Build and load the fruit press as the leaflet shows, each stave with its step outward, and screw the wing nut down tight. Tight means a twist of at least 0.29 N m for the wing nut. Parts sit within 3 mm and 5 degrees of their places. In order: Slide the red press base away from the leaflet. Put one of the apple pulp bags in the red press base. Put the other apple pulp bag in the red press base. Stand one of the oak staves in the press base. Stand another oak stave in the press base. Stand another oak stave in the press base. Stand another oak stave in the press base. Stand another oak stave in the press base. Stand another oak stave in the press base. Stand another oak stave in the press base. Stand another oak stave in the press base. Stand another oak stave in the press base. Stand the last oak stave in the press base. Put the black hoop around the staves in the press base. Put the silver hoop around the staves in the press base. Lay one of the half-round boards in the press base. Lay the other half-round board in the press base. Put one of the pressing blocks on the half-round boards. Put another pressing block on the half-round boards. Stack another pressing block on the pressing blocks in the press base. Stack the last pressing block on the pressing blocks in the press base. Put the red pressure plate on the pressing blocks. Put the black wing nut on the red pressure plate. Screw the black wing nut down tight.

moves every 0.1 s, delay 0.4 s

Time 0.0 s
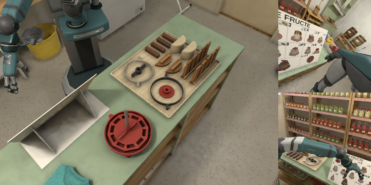C556 R366689392499600500483500401096t515488623i521606624m504606625e384628508

hold
R500499500
R500495500e500495500
R500489500e500489500
R500484500e500482500
R500480500e500479500
R500475500e500477500
R500472500e500477501
R500473500e500477501
R500476500e500478500
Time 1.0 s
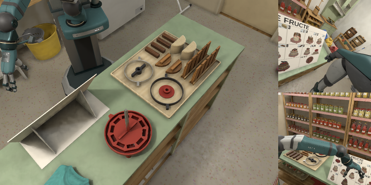C556 R366684392499600500483500401096t515488623i521606624m504606625e384622508

R500478500e500478500
R500477500e500478500
R500479500e500478500
R500479500e500478500
R500478500e500478500
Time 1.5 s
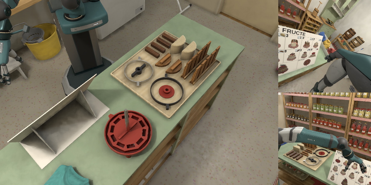C556 R366671392499600500483500401096t515488623i521606624m504606625e384610508

R500478500e500478500
R500478500e500478500
R500478500e500478500
R500478500e500478500
R500479500e500478500
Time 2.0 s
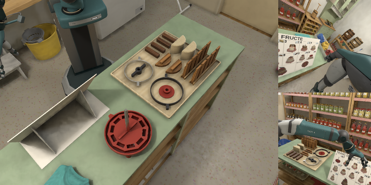C556 R366659392499600500483500401096t515488623i521606624m504606625e384599508

R500478500e500478500
R500478500e500478500
R500478500e500478500
R500478500e500478500
R500480500e500478500
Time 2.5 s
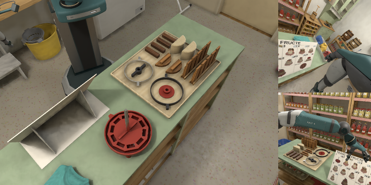C556 R366648392499600500483500401096t515488623i521606624m504606625e384588508

R500483500e500478500
R500488500e500483499
Re500491500
hold
hold
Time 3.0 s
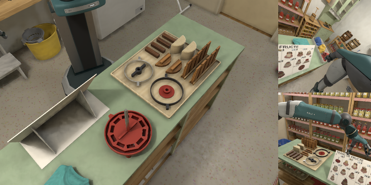C556 R366637392499600500483500401096t515488623i521606624m504606625e384576508

hold
hold
hold
B500500504
B500500514
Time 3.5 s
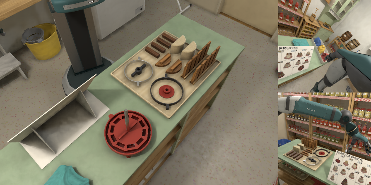C556 R366635392499600500483500401096t515488623i521606624m504606625e384574508

B500500528
R501499500 B500500542
B500500554
R501500500 B500500564
B500500571
R501500500 B500500576
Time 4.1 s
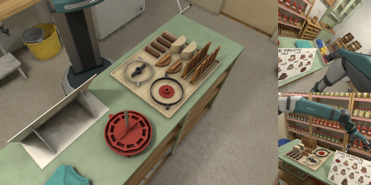C556 R378635391499600500490500401096t515488623i521606624m504606625e388574508

B500500579
B500500580
R500499501 B500500578
B500500574
B500500567
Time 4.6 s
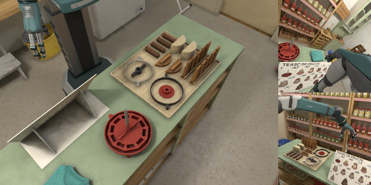C556 R421635395499600500515500401096t515488623i521606624m504606625e401574510

B500500558
R500500499 B500500546
B500500534
R499500499 B500500521
R499500500 B502500508
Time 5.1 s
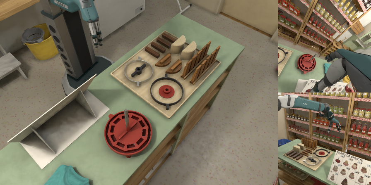C556 R461635410499600500539500408096t515488623i521606624m504606625e413574516

R499500500 B511500501
B526500499
B541500499
B553500499
B559500500
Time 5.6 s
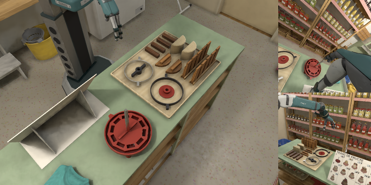C556 R471635415499600499546500411096t515488623i521606624m504606625e417574517

B558500500
B552500500
B542500500
B527500500
hold
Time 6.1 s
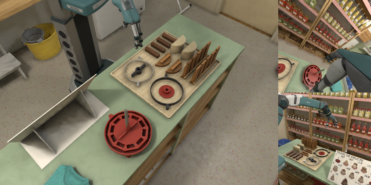C556 R495635402499600500546500411096t515488623i521606624m504606625e440574505

hold
hold
hold
hold
hold
